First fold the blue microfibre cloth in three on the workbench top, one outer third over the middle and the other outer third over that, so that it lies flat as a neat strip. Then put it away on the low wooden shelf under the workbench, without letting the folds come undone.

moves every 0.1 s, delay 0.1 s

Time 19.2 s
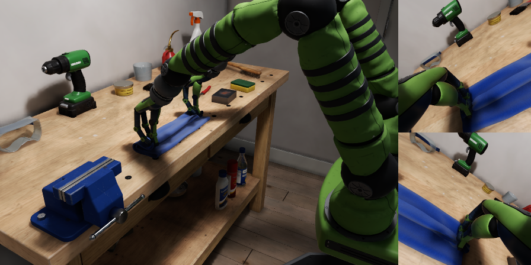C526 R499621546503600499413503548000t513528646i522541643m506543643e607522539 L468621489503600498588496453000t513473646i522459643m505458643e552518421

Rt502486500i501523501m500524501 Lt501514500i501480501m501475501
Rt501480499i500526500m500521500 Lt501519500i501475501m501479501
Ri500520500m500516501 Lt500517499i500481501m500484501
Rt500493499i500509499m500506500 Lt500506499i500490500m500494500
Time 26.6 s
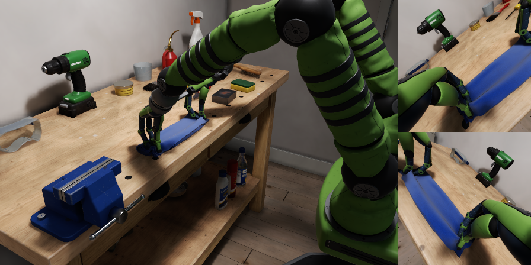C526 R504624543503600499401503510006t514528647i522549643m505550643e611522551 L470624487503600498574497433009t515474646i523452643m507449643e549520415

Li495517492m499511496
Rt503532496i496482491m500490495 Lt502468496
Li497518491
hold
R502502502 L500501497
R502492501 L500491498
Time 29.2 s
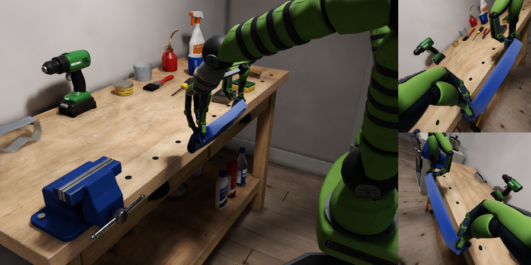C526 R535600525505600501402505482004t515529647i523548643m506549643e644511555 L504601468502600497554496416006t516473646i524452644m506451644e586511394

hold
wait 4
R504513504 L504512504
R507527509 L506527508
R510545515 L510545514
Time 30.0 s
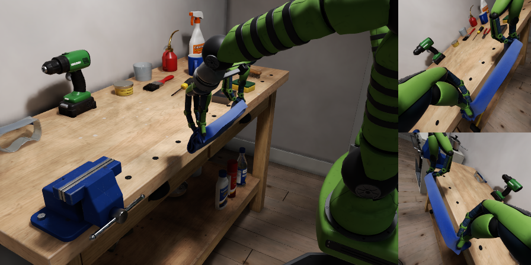C526 R535601525504600501402504482004t515529647i523548643m506549643e644511555 L504601468502600497554496416006t516473646i524452644m506451644e586511394

R512555518 L511556518
R513563520 L513563520500500501500
R514566521500499501500 L513566521
R514567521 L514567521
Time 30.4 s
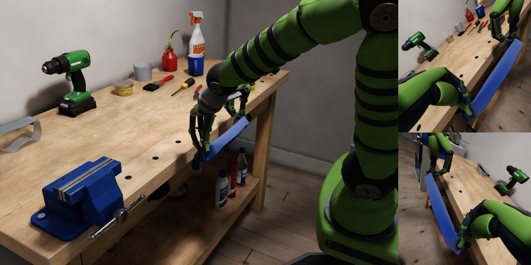C526 R539621531505600501402505482004t515529647i523548643m506549643e640512556 L507621475502600497554496416006t516473646i524452644m506451644e577512398

R514566520 L514566521
R513563519500500501500 L514563520
R512559518i495482491 L512558519501500501500
R511557518 L511557518501499501500e464512558
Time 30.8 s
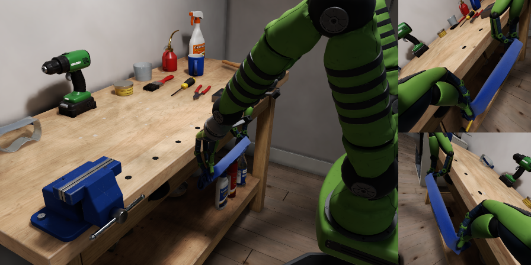C526 R543643538504600500402504482004t515529647i523548643m506549643e630515555 L511643482502600497554496416006t516473646i524452644m506451644e562515408

R511559519501501502500 L511560518e462518565
R511564521t503532496i499481491 L511564519501499502500
R511567521501502503500e435534483 L510567519502498502500
R511567522500503503500e434543491 L510568519502498503500
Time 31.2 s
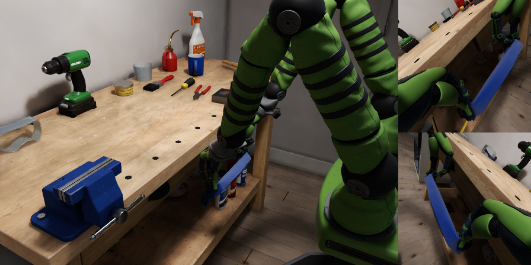C526 R546663544502600500402502482004t513529647i518548644m506549643e613520548 L514663488501600498555498417006t516473646i524452644m506451644e549520428

R510567521500503504500 L509568519503497503500
R510567521500503504500 L509568519503497503500
R509568521500503505500 L508568519504496503500
R509568521500504505500e447569513 L508568519504496503500
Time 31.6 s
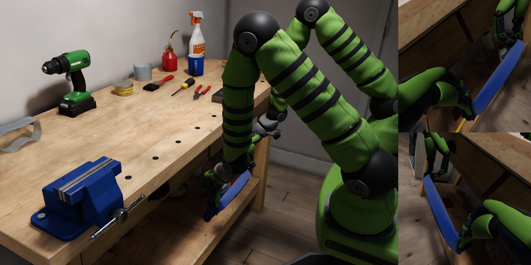C526 R548685551498600500401498486004t513529647i519548644m506549644e592535547 L517686495498600501558502419006t516473646i524452644m506451644e535535451

R509569520500504505500 L507568519504496503500
R508569520500505505500m499490495 L508568519504496504500
R508569520500505506500 L507569519505495504500
R508568520500505506500i500481490e475580525 L507569519505495504500m500511494
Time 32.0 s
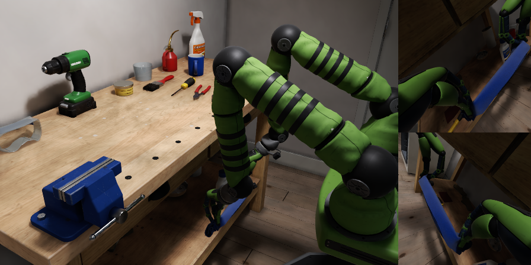C526 R550708558493600500401493491004t513529647i519548644m506549644e575558552 L519708501495600505562507421006t516473646i524452644m506451644e525558469

R508568520500505506500e481582523 L507569519505495504500
R507568520500505506500e487580522 L507568519505496504500
R507568519500504506500i496482491e494581523 L507568519505496504500
R507564518500504506500t503532495i495483491e500575523 L507564518505496503500t501467496i494519490
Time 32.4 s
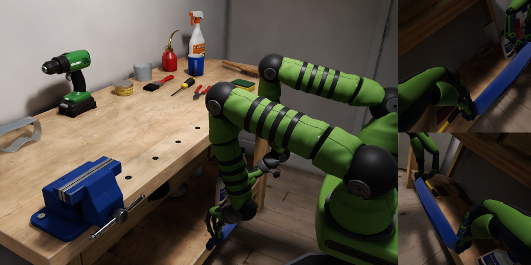C526 R552731565486599500401486496003t514529647i524546643m506549644e568585559 L520732508490599510565514425006t516472646i524452644m506451644e520585480

R507558516500504505500 L506558516504496503500
R505543512500503504500 L504543512503497503500i496520490
R504525508i497482491 L502525507502498502500
Li504520490
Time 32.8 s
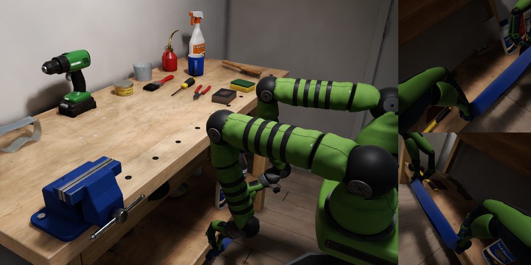C526 R554750570481598500402481500003t513530646i521547643m505549644e568607566 L522750514487598513568519429006t510473646i514452644m505452643e521608485

R501501501 L500501500
Rt503533495m500489494
Rm500488494
Ri492484492
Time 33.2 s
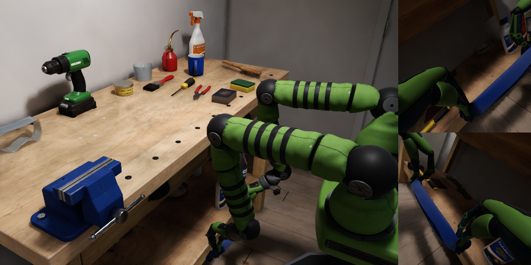C526 R554751571480598500402480501002t515530646i527545643m506549644e569610567 L522751514486598514568520429006t511473646i515452644m506451644e522611486

hold
hold
Rt503533495i493483491
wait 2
Rt502534495i491484492
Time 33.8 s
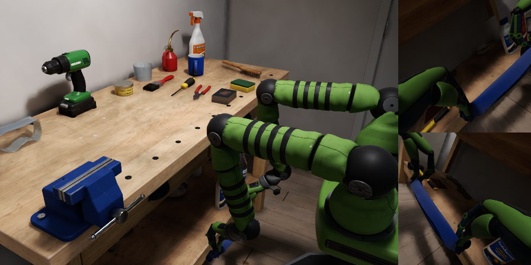C526 R554751571480598500402480501002t515530646i528544643m507549644e569610567 L522751514486598514568520429006t511473646i515452644m506451644e522611485

Rm498488494
hold
R500499501i493482491 L499499500
R492502506500501502500 L491502505501499501500
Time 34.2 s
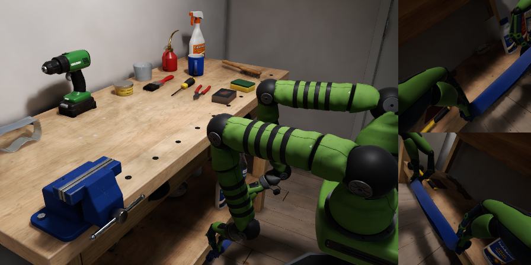C526 R554751570480598500402480501002t513530646i525545644m505549644e569610567 L522751514486598514568520429006t511473646i515452644m506451644e522611485

R480505513500501504500i496480490 L479505512502499503500
R467508522501502506500i502479489e504514506 L466508519504498505500
R457510529501502508500e505517507 L456510525505498506500
R452512532501503509500e506522507 L451512529507497506500
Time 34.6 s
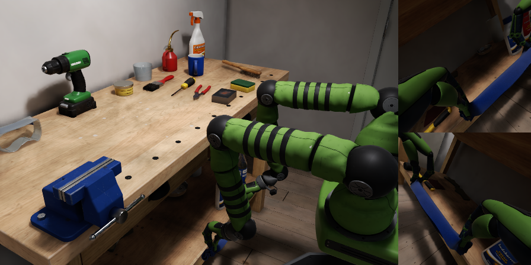C526 R548752573477597500403477502002t511531646i518547645m504549644e570612569 L516753517484597516568523430006t511473646i515452644m506451644e522612485

R449513533501503509500e507526507 L448513531507497507500
R448513533501503510500 L447513531507497507500
R448512533501503510500 L447512531507497507500
R448512533501503510500 L447512532507497507500
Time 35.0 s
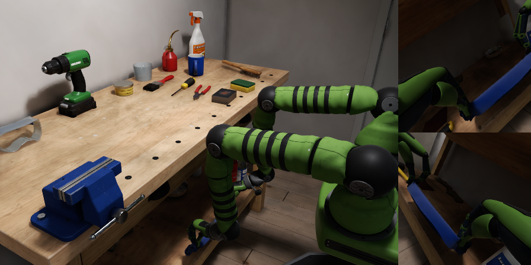C526 R531757584468595502405468504002t513530646i522546645m505548644e572620571 L499757527476595522568532434006t511473646i515452644m506451644e521619484

R448513532501503510500 L448513532507497507500
R452515530501503509500 L452515529507498507500
R458517526501503508500 L458517525506498506500
R470521519500502504500 L470522518503499503500
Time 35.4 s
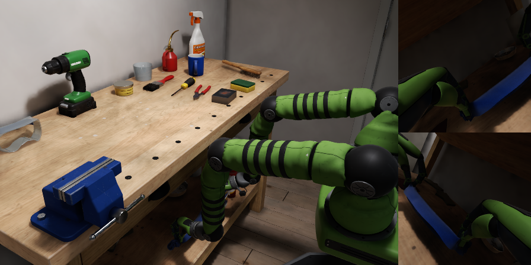C526 R513761594458591503410458507002t513531646i522546645m505548644e576631574 L482761538469591528567542439006t511472646i515452644m506451644e523630482

R481526511500501498500 L482526511499499499500
R493527503499500491500 L495528504494499493500
R502525496499500485500 L504525498490499488500
R509520493498500481500 L510520495487500486500
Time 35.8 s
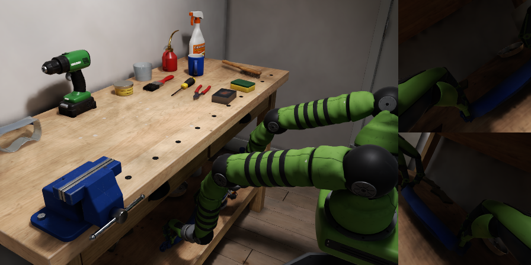C526 R505770599458591503410458508002t513531646i522546645m505548644e580643573 L474770543469591527568542440006t511472646i515452644m506451644e526642480

R512516491498500480500 L514516493486500485500
R514513491498500480500 L515513492487500485500
R515511490499500481500 L515511492488500486500
R511507492499500486500 L512507494491500490500
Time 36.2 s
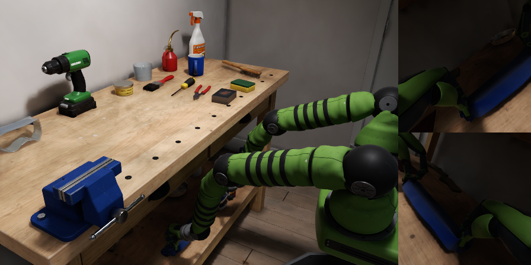C526 R510777596479598501403479509001t513531646i522546644m505548644e579642570 L478777540484598514574521435006t511473646i515453644m506451644e527641482

hold
hold
L500499499499500499500
hold
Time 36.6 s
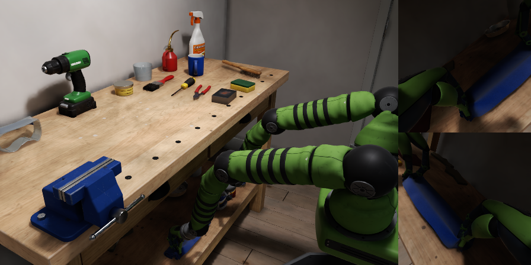C526 R513779594491600500401491509001t513530646i522546644m505548644e577641569 L482779538493600506575509434006t511473646i515453643m506452644e528640483

R501499500
hold
R501500500
R501502500e500505496 L500502499
R501504500 L500505499
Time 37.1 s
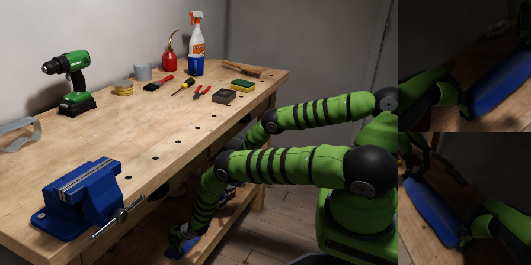C526 R513779594491600500401491509001t513530646i522546644m505548644e577641569 L482779538494600506575509434006t511473646i515453643m506452644e528640483

R501506499 L500507499
R500506500 L501507499
R501507500 L501507500
R500499500 L500499500
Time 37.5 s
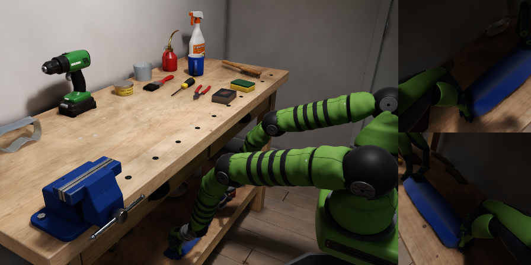C526 R513781594491600500401491509001t513530646i522546644m505548644e577643568 L482781538494600506575509434006t511473646i515453643m506452644e529642483

R501497499
hold
hold
hold
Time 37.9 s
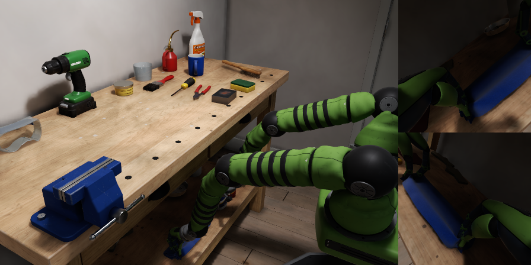C526 R513781594491600500401491509001t513530646i522546644m505548644e577643568 L482781538494600506575508434006t511473646i515453643m506452644e529643483

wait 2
R501499500t504526497i498486492m501493496 L501499499t505473498i504515493m500506497
Rt503503501i501506498m501509500 Lt504495501i506498498m500491500
Rt502480500i501525500m501522500 Lt503517500i505477501m500476500
Rt501472499i501529500m500527500 Lt501524499i502473500m500479500
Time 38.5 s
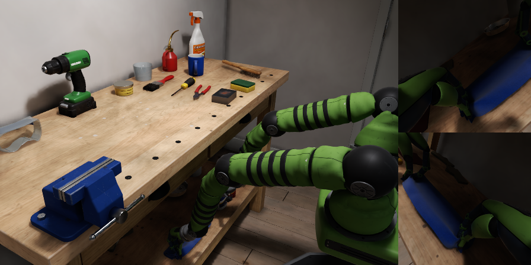C526 R513780594491600500401491509003t514531646i524547644m506550644e577643568 L482781538494600506575508434007t514473647i521451644m506449644e529642483

Rt501470498i499528500m500523500 L500499500t501528497i501474499m500482499
Rt500486498i499513499 Lt501514498i501486499m500489500
Ri499504500m500504500 Lt500504499i500495500m500493500
Rt500501500 Lt500499500
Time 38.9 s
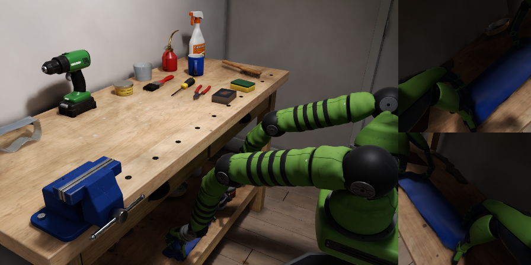C526 R513781594491600500401491509062t515502645i523579643m506578643e577643568 L482781538494600506575508434060t515498645i523422643m506425643e529642483

hold
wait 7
R502498498500500498500 L502498499499500499500
R505497496500500495500 L506496497497500497500
R509495494500500493500 L509494495496500496500
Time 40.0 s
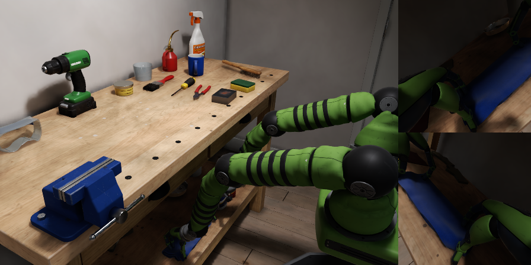C526 R514781594492600500401492509061t515503645i523579644m506578644e577643568 L482781538494600505575508434060t515497645i523421644m506422644e529642483

R511494493500500493500 L512494493496500495500
R515495491500500495500 L516495491496500496500
R520497487500500497500 L520496489
R524498485 L524497486
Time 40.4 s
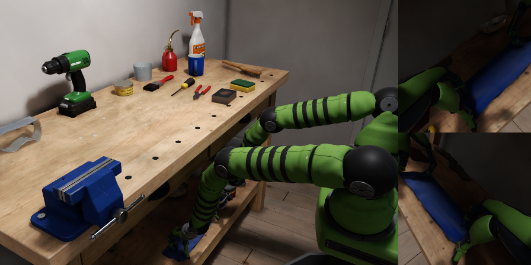C526 R518779592499600500400499509061t515503645i523579644m506578644e575638567 L486779536499600501575501434060t515497645i523421644m506422644e528638485

R526497485 L526497485
R526495484 L526494485
R527491484 L527491484501500500500
R531483482500500501500e488478487 L531483482501500501500
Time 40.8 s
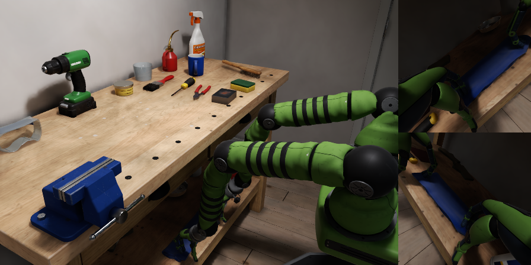C526 R526778587500600500400500509061t515503645i523579644m506578644e572634564 L495778531499600500575500434060t515497645i523421644m506422644e527633486

R536473480500500503500 L536474479502500502500
R541465477501500504500 L541465476503500503500
R543459475501500505500 L543460474503500503500
R542460476501500504500 L542461475503500503500
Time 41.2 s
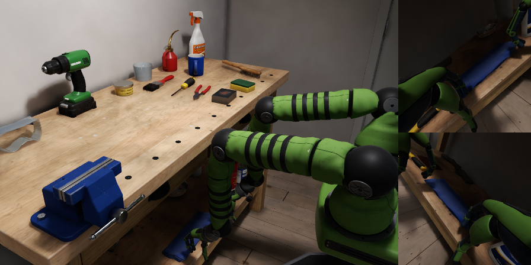C526 R538770580496600501400496509061t515503645i523579644m506578644e568625560 L507770524497600503575504434060t515497645i523421644m506422644e525624488

R538464478500500504500e493472491 L538464478502500503500
R528474484 L529474484502500502500
R516485490 L516484491
hold
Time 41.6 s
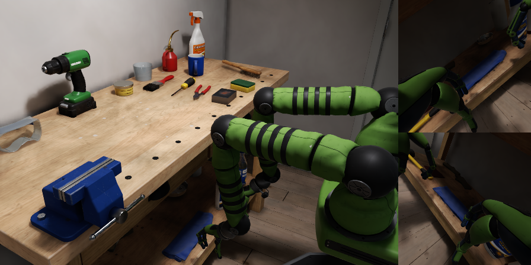C526 R549759574492600502401492509061t515503645i523579644m506578644e565615557 L518759518494600506575509434060t515497645i523421644m506422644e525613489

hold
hold
hold
hold
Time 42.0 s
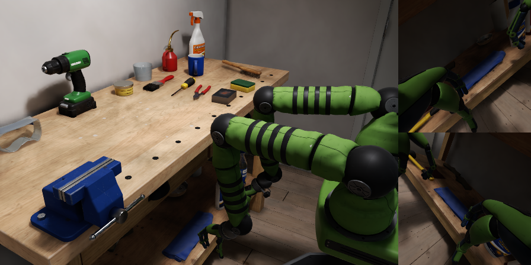C526 R550758573492600501401492509061t515503645i523579644m506578644e565614556 L519758517494600506575509434060t515497645i523421644m506422644e525612489

hold
R500500500 L500500499
hold
hold
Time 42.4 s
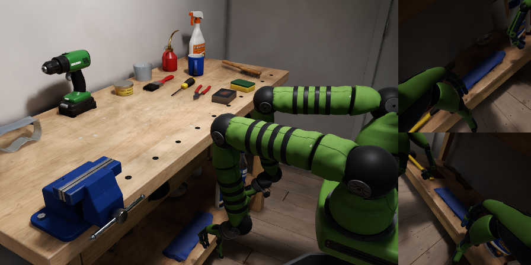C526 R550758573492600501401492509061t515503645i523579644m506578644e565614557 L519758517494600506575509434060t515497645i523421644m506422644e525612489

hold
L500499500
done
